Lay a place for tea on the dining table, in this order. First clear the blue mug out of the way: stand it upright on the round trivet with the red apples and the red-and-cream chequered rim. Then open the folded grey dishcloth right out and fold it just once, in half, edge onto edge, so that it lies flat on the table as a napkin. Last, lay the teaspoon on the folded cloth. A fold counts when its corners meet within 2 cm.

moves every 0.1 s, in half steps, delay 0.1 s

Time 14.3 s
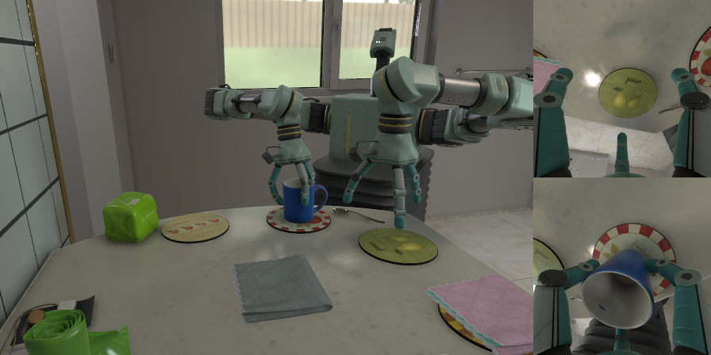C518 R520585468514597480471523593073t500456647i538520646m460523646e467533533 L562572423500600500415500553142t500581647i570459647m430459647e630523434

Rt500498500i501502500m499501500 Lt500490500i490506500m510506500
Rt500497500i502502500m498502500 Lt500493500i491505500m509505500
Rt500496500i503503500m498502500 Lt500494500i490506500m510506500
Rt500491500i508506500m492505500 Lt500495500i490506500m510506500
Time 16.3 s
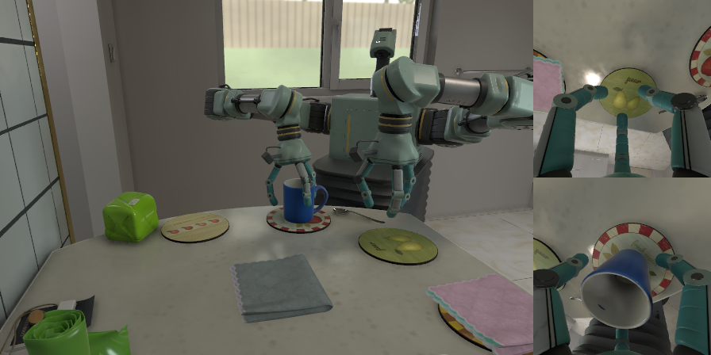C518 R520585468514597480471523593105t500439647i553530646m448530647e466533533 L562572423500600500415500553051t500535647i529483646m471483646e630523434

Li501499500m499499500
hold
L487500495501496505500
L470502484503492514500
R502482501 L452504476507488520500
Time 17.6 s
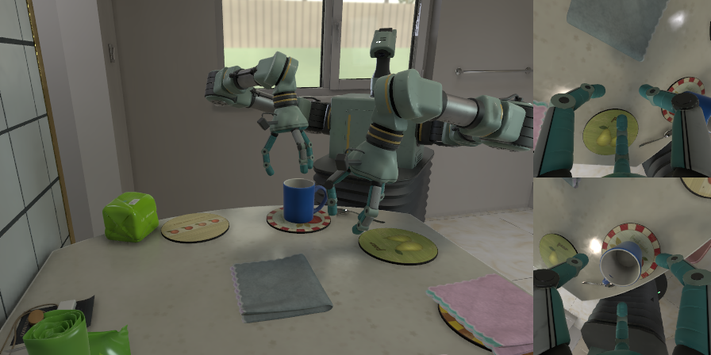C518 R517565472514597480471523593105t500439647i553530646m448530647e467521538 L540574412471595507412470536056t500536647i531482647m469482647e622533433

R428472583 L436506467509484528500
R422482588 L436506467509484528500
R420488592 L435506468509484528500
R420490592 L436506467510484527500
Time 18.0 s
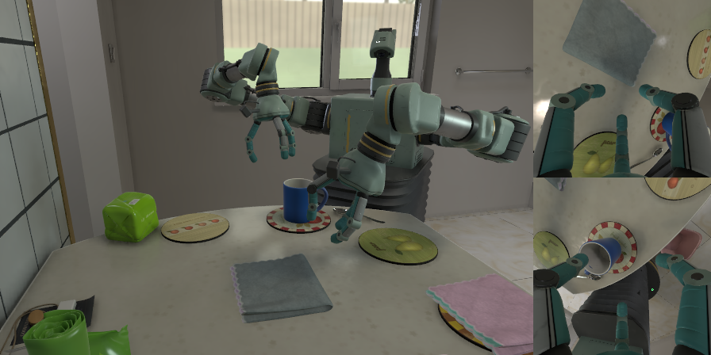C518 R506560485514597480471524593105t500439647i553530646m448530647e462520552 L529575406457590509414456527056t500536647i531482647m469482647e617539433

R420490592 L436508467508484526500
R420490592 L436506467507484527500
R420490592 L436508467507484527500
R438492573 L441508470509484528500
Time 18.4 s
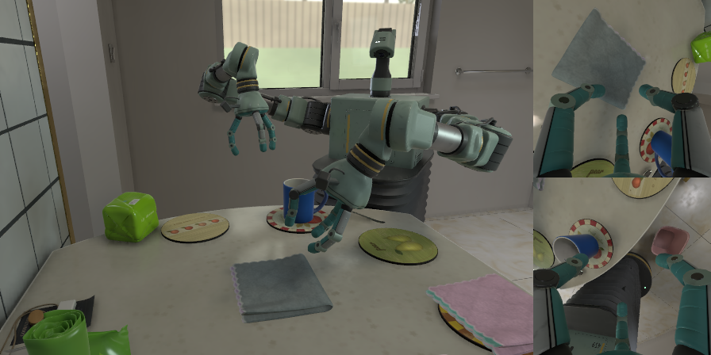C518 R492559499514597480471524593105t500439647i553530646m448530647e457522570 L518576401444582509420443517056t500536647i531482647m469482647e610544434

R462494545 L447512471509482528500
L456516476506486525500
L466522480504490516500
L476528486503494511500
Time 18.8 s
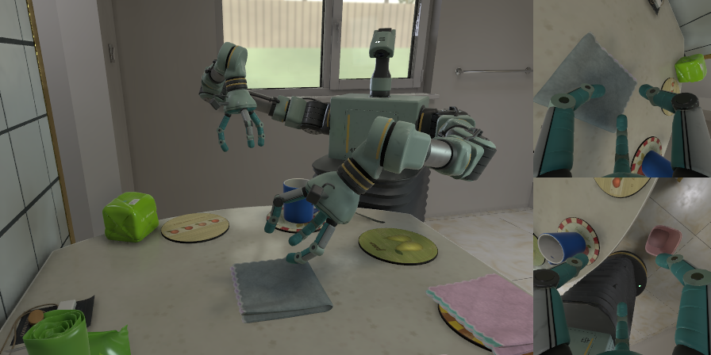C518 R486558506514597480471524593105t500439647i553530646m448530647e456525581 L509578396432573507427432508056t500536647i531482647m469482647e604549436

L485532494
L492536498
L500536500
L502530501
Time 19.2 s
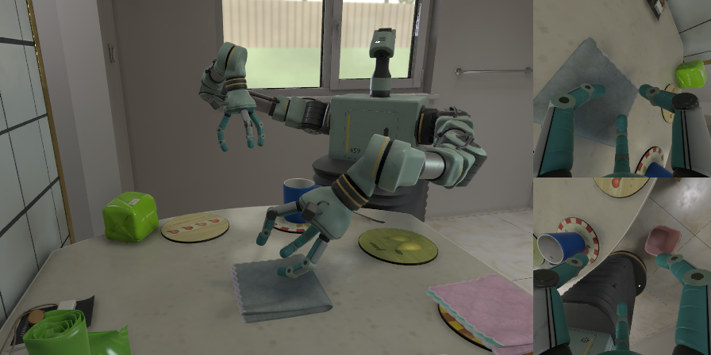C518 R485558506514597480471523593105t500439647i553530646m448530647e456525581 L506584394430571506430429506056t500536647i531482647m469482647e600552437

hold
hold
hold
hold
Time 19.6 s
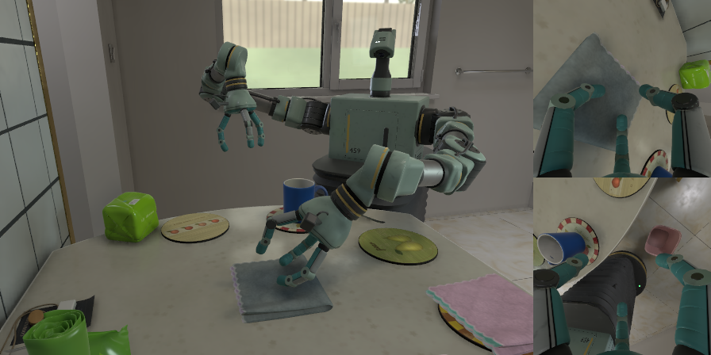C518 R486558506514597480471523593105t500439647i553530646m448530647e456525581 L506587394430571506430429506056t500536647i531482647m469482647e600554437

hold
hold
R504496500 L506496506
hold
L509496505
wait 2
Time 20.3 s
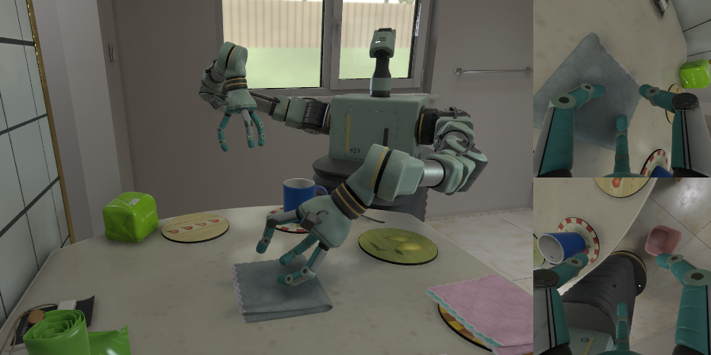C518 R486558506514597480471523593105t500439647i553530646m448530647e456525581 L506587395430571506430429506056t500536647i531482647m469482647e601555437

hold
hold
L502516501
L502534501
L502540501
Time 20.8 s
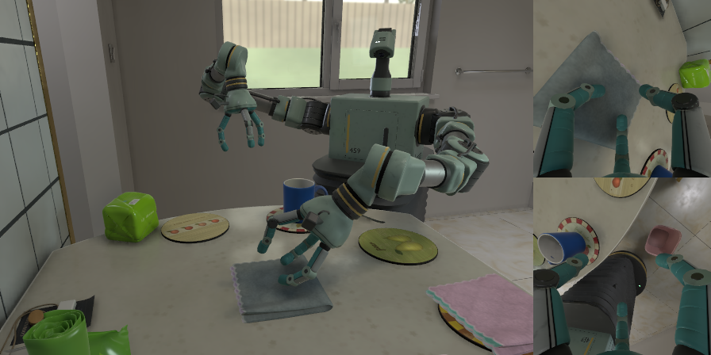C518 R486558506514597480471523593105t500439647i553530646m448530647e456524581 L507587394430571506430429506056t500536647i531482647m469482647e601555437

L502534501
hold
L503510502
Li501499500
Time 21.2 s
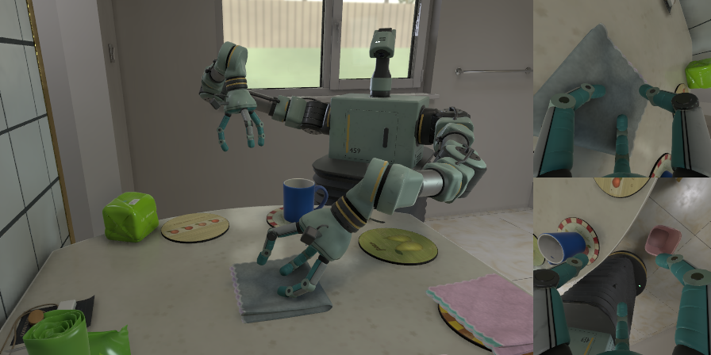C518 R486558506514597480471523593105t500439647i553530646m448530647e456524581 L506593394429571506430429506055t500536647i530483647m469483647e601558437

hold
hold
R503498499
L501504503500498500500i501497501m499497500
L502504501501494498500i502497501
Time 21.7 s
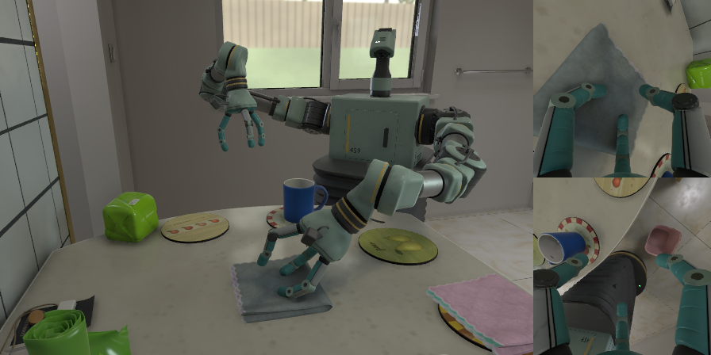C518 R486558506514597480471523593105t500439647i553530646m448530647e456525581 L507593394429571506430429506054t500536647i530484646m469484646e601558437

L502504501501488498500m499496500
L505504499501478498500i502496501
L508504498500472500500
L509504496500466500500i502495501m499496501e529526490
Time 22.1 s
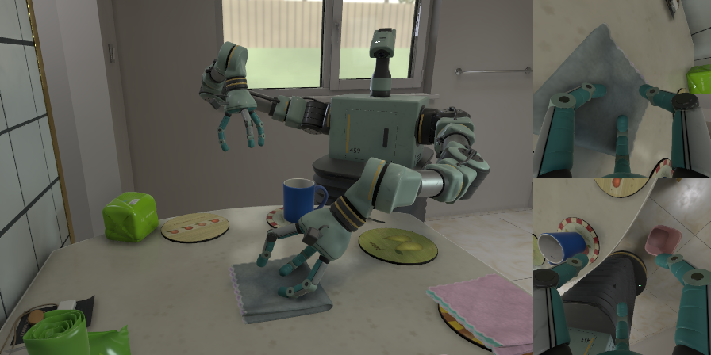C518 R486558506514597480471523593105t500439647i553530646m448530647e456525581 L506593394430571501429430501055t500536647i531484646m469483646e602559437

L509504496500464500500
L508504495500462500500
L508504495501462498500i502494501
L508504495501462498500m500496502
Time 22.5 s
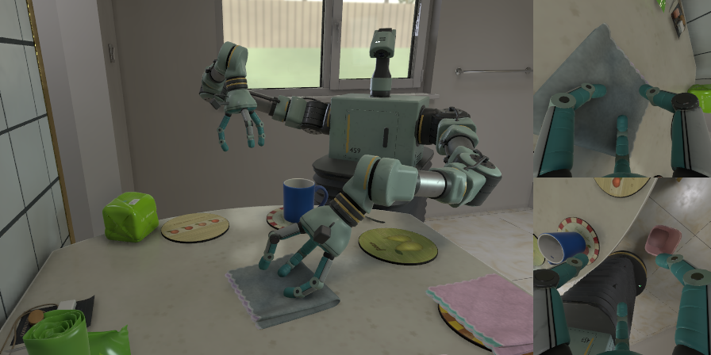C518 R486558506514597480471523593105t500439647i553530646m448530647e456525580 L507593393431571488430430488055t500536647i530484646m469482646e608562435

L509504493501464498500i503494501
L509504493501464498500
L510504492498462499500
L509506493498462499500
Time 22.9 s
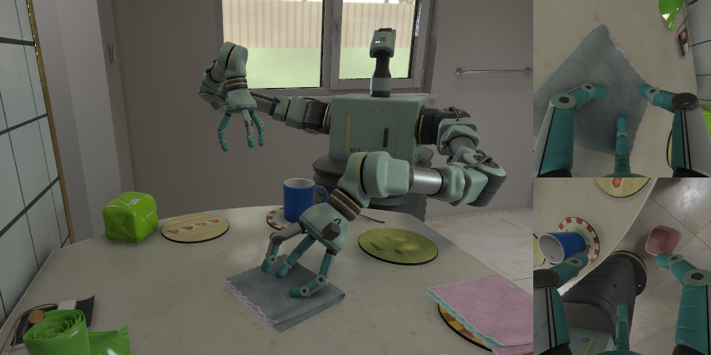C518 R486558506514597480471523593105t500439647i553530646m448530647e456525580 L508593392435572475433430474055t500536647i530483646m469482647e610562434

L510506494499462497500i504494501m500496500
L510506494501462498500
L509506493501462498500
L509506493501462498500
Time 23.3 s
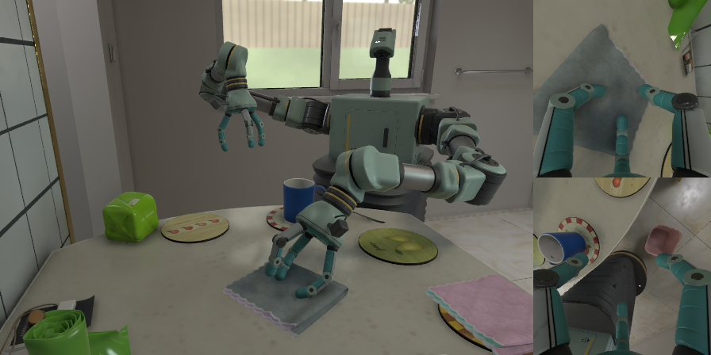C518 R486558506514597480471523593105t500439647i553530646m448530647e456525580 L509593390442572463439431461055t500536647i531482646m469482647e610561434

L509506493501462498500
L509506493501462498500
L509506493501462498500m499497500e477480507
L509506493501462498500e477468507
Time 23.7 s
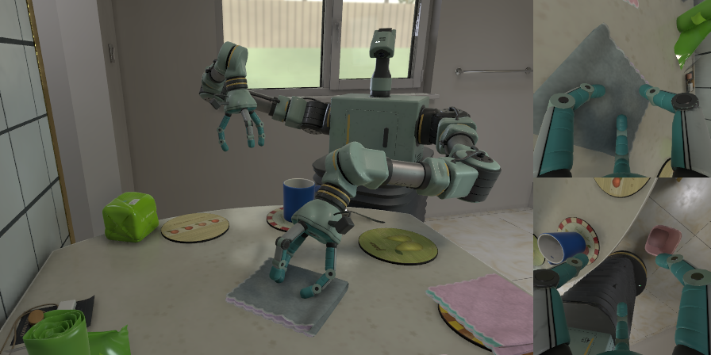C518 R486558506514597480471523593105t500439647i553530646m448530647e456525580 L510593389450573452448431450055t500536647i531482646m469482647e608560435

L510506494501462498500i504494501e474464508
L511506493501462498500m498497501e469460509
L511506493501462498500e467466513
L511506493501462498500e461466514
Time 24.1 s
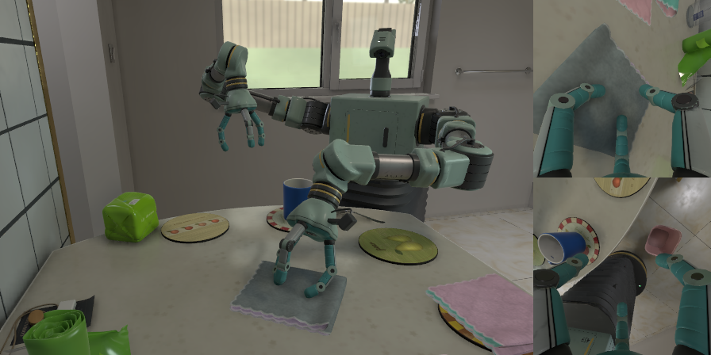C518 R486558506514597480471523593105t500439647i553530646m448530647e456524580 L511593388461573444458432440056t500536647i531482646m469482646e604554436

Re500498496 L511506493501462498500e459466518
L511506493501462498500e457464521
L510506494501462498500e451468524
L510506494501462498500e451474527
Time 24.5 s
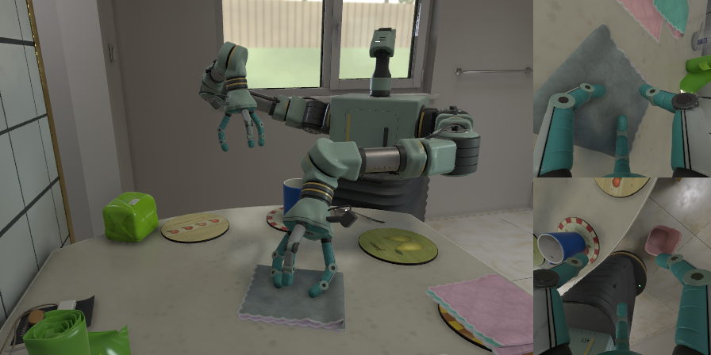C518 R486558506514597480471523593105t500439647i553530646m448530647e456524580 L513593387473573438470432433056t500536647i531482646m469482646e599548438

L511506493500462500500e446474528
L511506493500462500500
L511506493501462498500i505494502
L511506493503462499500e441498537
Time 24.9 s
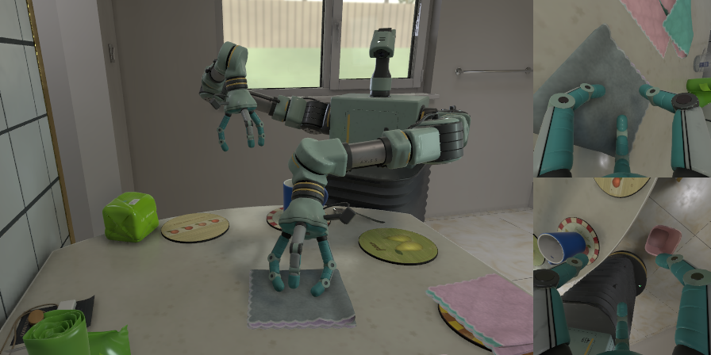C518 R486558506514597480471523593105t500439647i553530646m448530647e456524580 L514593385485573434484432428056t500536647i531482646m469482646e592543442

L512506495503462499500e437500539
L512506495500462500500
L510506494500462500500
L510506494500466500500
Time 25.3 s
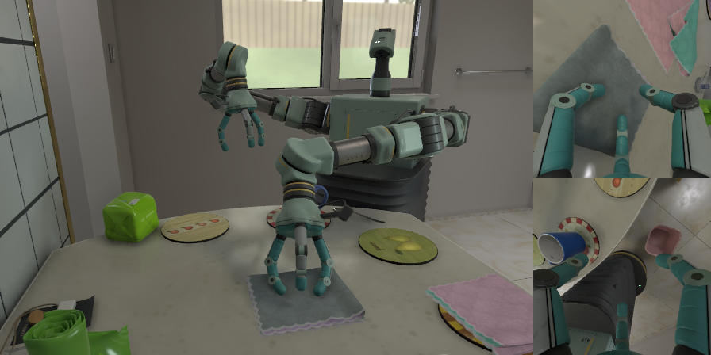C518 R486558506514597480471523593105t500439647i553530646m448530647e456524580 L515593384499574433498433426056t500536647i531482647m469482646e584541447

L509504496501472498500
L510500499501480498500
L509492501t500496500i498499501m502501501
L515478498502496501500t500488500i491505500m509506500
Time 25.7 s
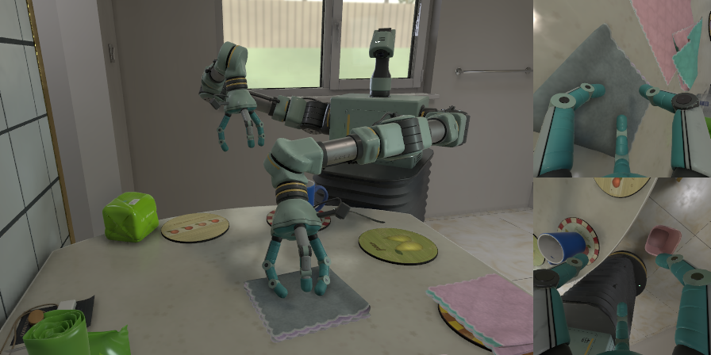C518 R486558506514597480471523593105t500439647i553530646m448530647e456524580 L516593384509574434509433426056t500536647i531482647m469481646e575543453

L524466491502504501500t500493499i490506497m508506498
L550464471504518500500t500498500i496503499m503502500
L572472457509532501500t500498500i497502499m502501500
L588486445511540502500t500488496i487508495m513507495
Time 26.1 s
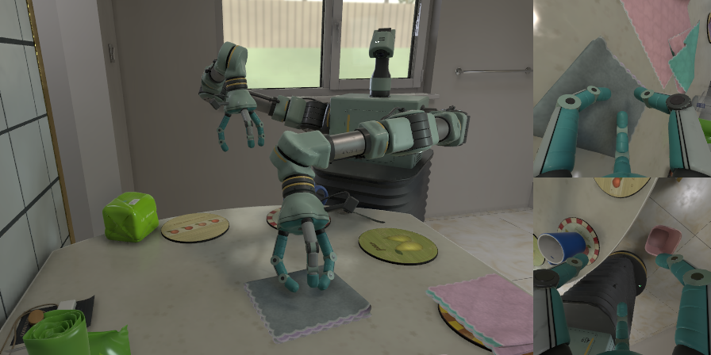C518 R486558506514597480471523593105t500439647i553530646m448530647e456524580 L520589381506575434506434425039t500528646i523487646m475486646e579540451

L587496447511538502500t500498500i498501500m502501500
L564500463506528501500t500496499i495503498m506503498
L535500481504516500500t500491497i489506495m512507495
Lt500499500i499501500m501501500
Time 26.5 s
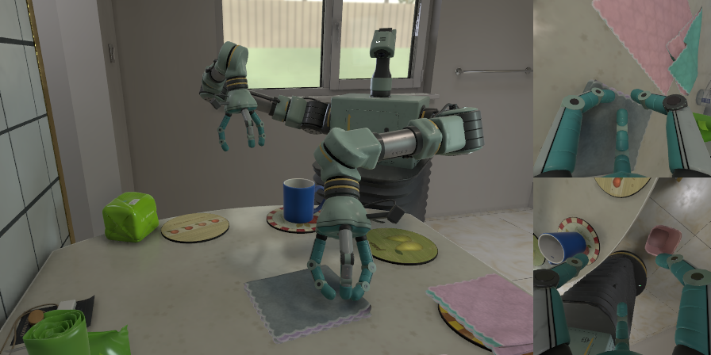C518 R486558506514597480471523593105t500439647i553530646m448530647e456524581 L532589373494578438492438422025t500522645i517490644m482490644e599537439

Lt500505502i507496503m494497503
Li510494505
hold
hold
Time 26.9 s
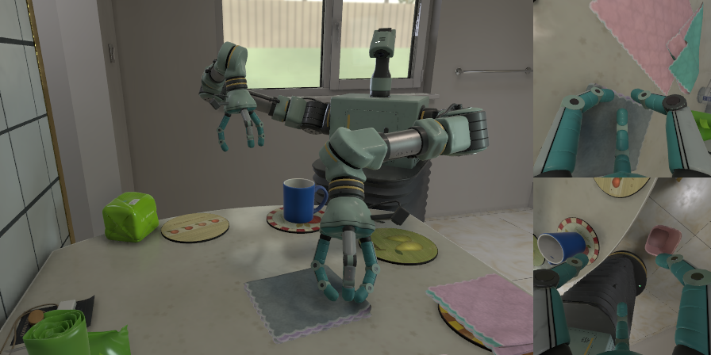C518 R486558506514597480471523593105t500439647i553530646m448530647e456524581 L532589373493579439490439422030t500524646i520489646m480489646e601537438

hold
hold
L504498500
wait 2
L497512498500506500500
L490526497499512502500
L490530497499512502500
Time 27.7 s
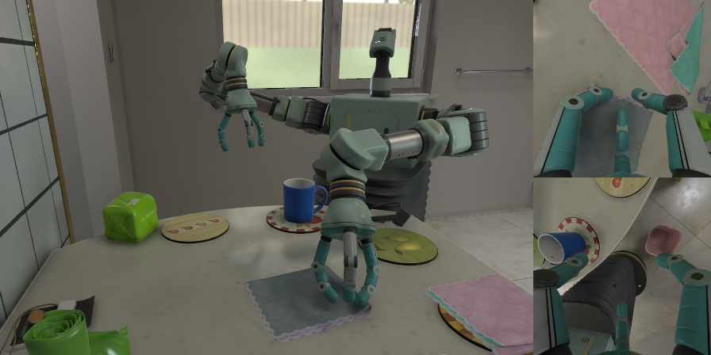C518 R486558506514597480471523593105t500439647i553530646m448530647e456524581 L532590373492579439489439422032t500524646i521488647m479488646e601537438

L494526499
L500514500
hold
Lm499499500
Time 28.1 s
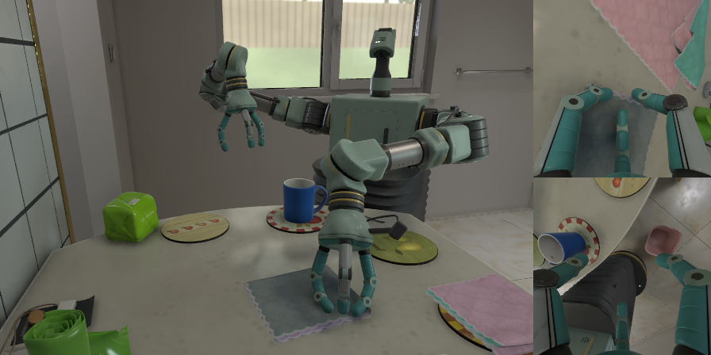C518 R486558506514597480471523593105t500439647i553530646m448530647e456524581 L531594372489579439486438423032t500524646i521488647m479489646e602541437

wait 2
L502502504t500498500i498501500m502500501
L501502505t500498499i496502498m503501499
L501504505t500498500i497501500m502500500
Li498500500m501500500
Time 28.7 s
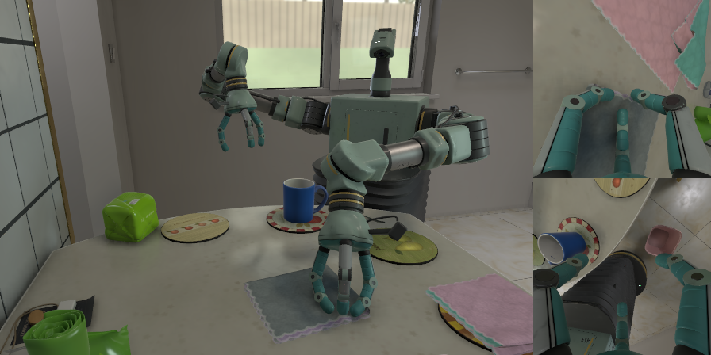C518 R486558506514597480471523593105t500439647i553530646m448530647e456524581 L531594373489579439486438423027t500522646i519490646m481490646e602541437

L502502504t500497499i495502498m505502498
L504502505t500496501i497501501m503500501
L504502505t500497501
L504502505t500494501i495501502m505501502
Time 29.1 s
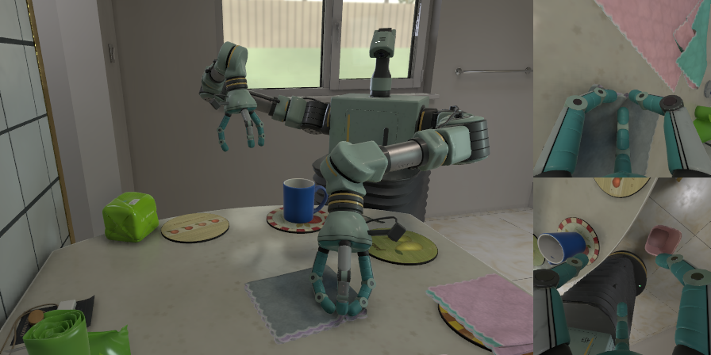C518 R486558506514597480471523593105t500439647i553530646m448530647e456524581 L531595373489579439486438423021t500519646i516492646m483492646e602541437

Li496501501m504500501
L504502505t500495500i495501500m505500500
Lt500495500i494502500m506501500
L504502505t500495500
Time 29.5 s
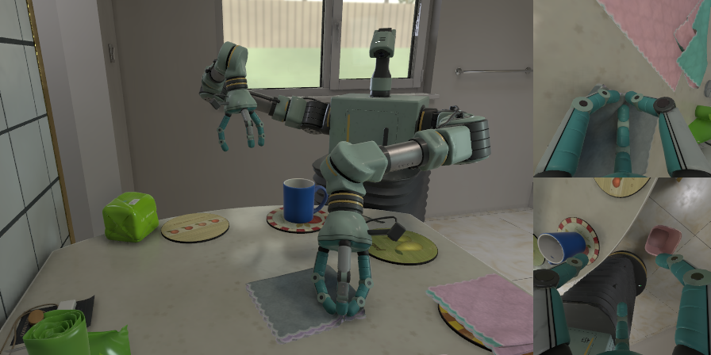C518 R486558506514597480471523593105t500439647i553530646m448530647e456524581 L531595374489579439486438423011t500513647i512495647m487495647e602541437

L503502502t500494500i494501500m506501500
Lt500494500i494502500m506501500
Lt500493499i493502499m506501499
Lt500492498i492503498m507501499
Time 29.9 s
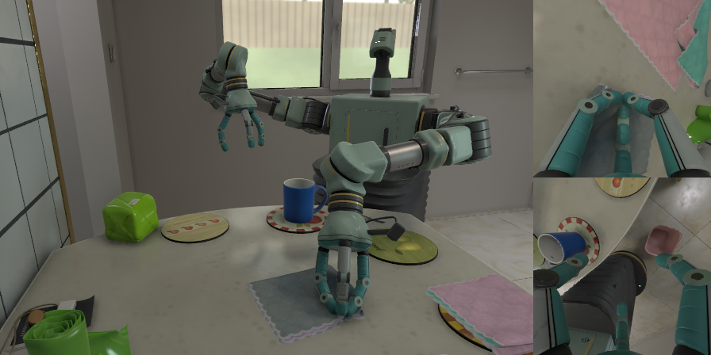C518 R486558506514597480471523593105t500439647i553530646m448530647e456524581 L531595374489579439486438423003t500509648i509497648m490497648e603541437

Lt500497498i496500498m508502499
L504500500t500493497i491503496m507502497
L503486502500506500500t500489495i487506493m511504494
L501468505500510500500t500485493i482508490m515506491
L500444512500518500500t500486493i483508490m515506491
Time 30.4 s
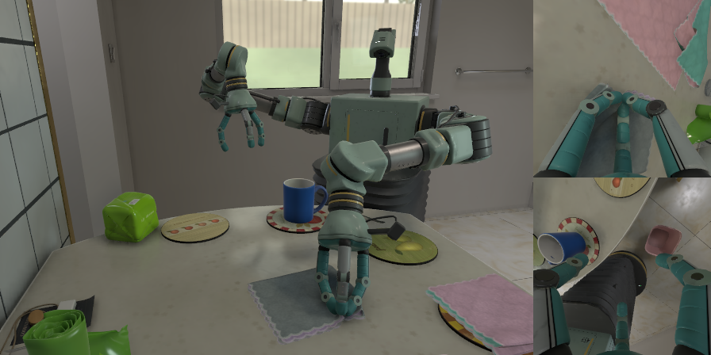C518 R486558506514597480471523593105t500439647i553530646m448530647e456524580 L531594374488579439485438423001t500508648i508496649m492497648e603541437

L497424521500524500500
L491412534500528500500
L486408547500530500500
L480412560500532500500
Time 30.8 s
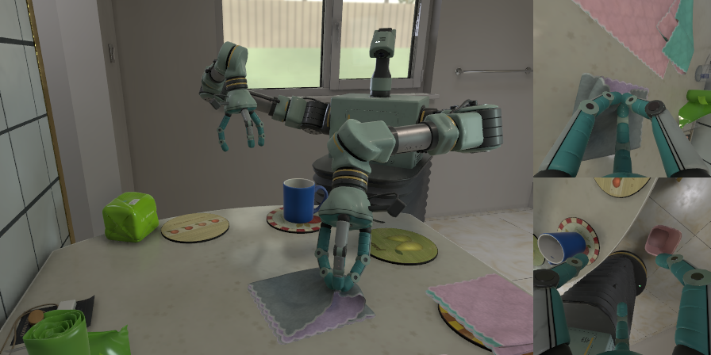C518 R486558506514597480471523593105t500439647i553530646m448530647e456524581 L529584378481579441475438425000t500507648i508496649m492497648e607535436

L477422566500530500500
L483446553500522500500
L491468532
hold
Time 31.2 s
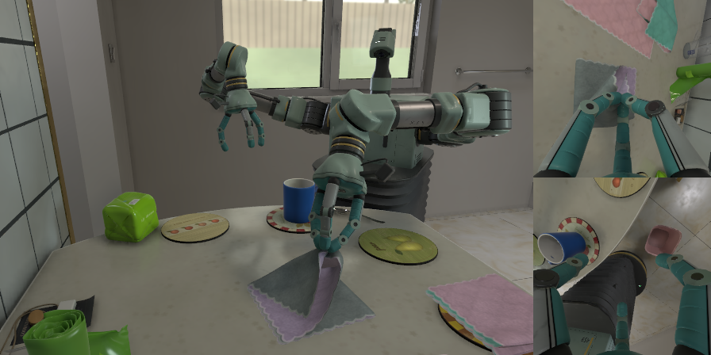C518 R486558506514597480471523593105t500439647i553530646m448530647e456524581 L526573387472579445464438430000t500507648i508496649m492497648e610528436

L501494505502502501500
hold
hold
hold
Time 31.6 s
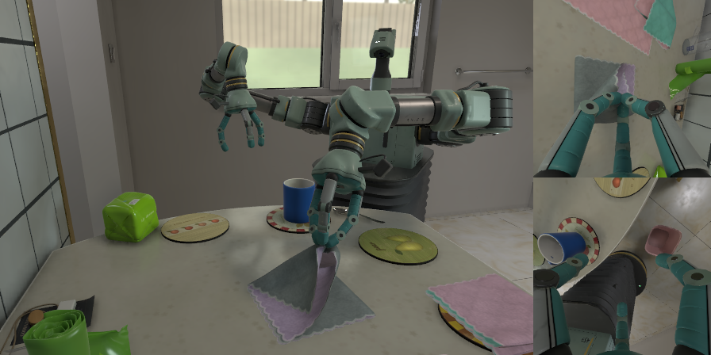C518 R486558506514597480471523593105t500439647i553530646m448530647e456524581 L525572388471579446463439430000t500507648i508496649m492497648e611527437

hold
L503498499
L497492512500504500500
L487478541500514500500
L477468570500522500500
L469468591500528500500
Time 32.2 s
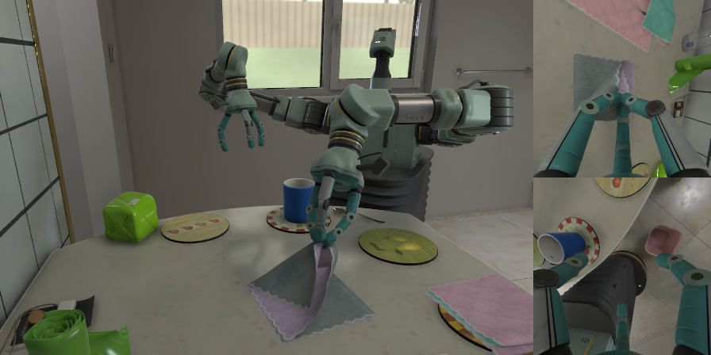C518 R486558506514597480471523593105t500439647i553530646m448530647e456524581 L524570391469579447461439431000t500507648i508496649m492497648e611526437

L465480598500530500500
L463494601500532500500
L461510600500534500500
L462524599500534500500
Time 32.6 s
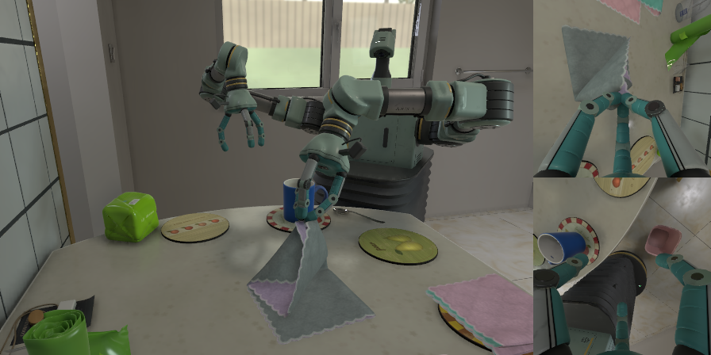C518 R486558506514597480471523593105t500439647i553530646m448530647e456524581 L518568406461579452450438439000t500506648i508496649m492497648e611523437

L465540593500534500500
L469554587502534501500
L474568575502532501500
L480578560502526501500
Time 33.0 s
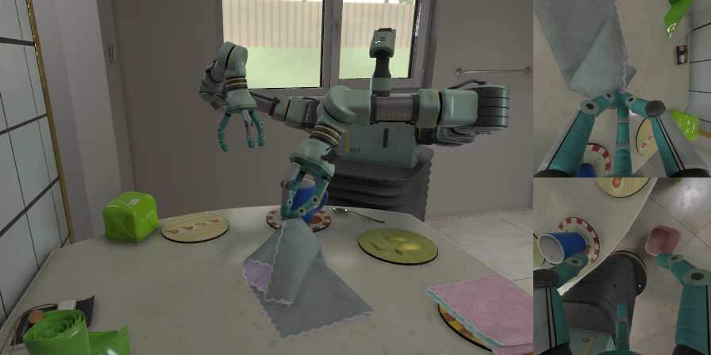C518 R486558506514597480471523593105t500439647i553530646m448530647e456524581 L512574421453579460440439449000t500506648i508496649m492497648e609526437

L485582545500518500500
L492578530
L496564519
L500540512
